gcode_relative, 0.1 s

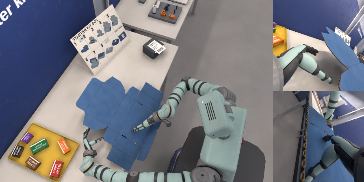R 493 -9 801, 45 0 -89, 52 81 26, 81, tips 13 -31 89, 17 110 90, 4 111 90. L 721 165 856, -18 -94 -27, -98 19 0, 81, tips 13 10 103, 18 -89 104, 3 -90 105. Base. Camera 321 509 2137, 19 -47 -86, -92 -38 0

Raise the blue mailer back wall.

T2 G91 G1 X-1.7 Y-12.6 Z-0.7
